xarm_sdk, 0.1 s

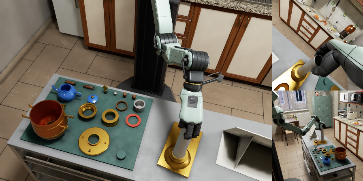R 726 360 275, 0 0 -100, 98 21 0, 43, tips 19 24 149, 32 85 150, 8 87 150, -13 52 68. Base. Camera 1274 298 1093, -61 -18 -77, -33 94 4
arm.set_servo_cartesian([725.5, 359.9, 275.0, 179.9, -0.1, 102.4])
arm.set_gripper_position(319)
arm.move_thumb(19.0, 23.6, 148.5)
arm.move_index(32.0, 85.2, 149.7)
arm.move_middle(7.6, 86.7, 149.6)
arm.move_ring(-13.3, 51.8, 67.9)
base.move(0.0, 0.0, 0.0)

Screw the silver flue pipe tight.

arm.set_servo_cartesian([725.1, 359.0, 275.4, 180.3, 0.1, 92.9])
arm.set_gripper_position(199)
arm.move_thumb(25.9, 37.5, 146.3)
arm.move_index(29.8, 79.1, 149.1)
arm.move_middle(8.1, 80.4, 147.9)
arm.move_ring(-13.3, 51.9, 67.9)
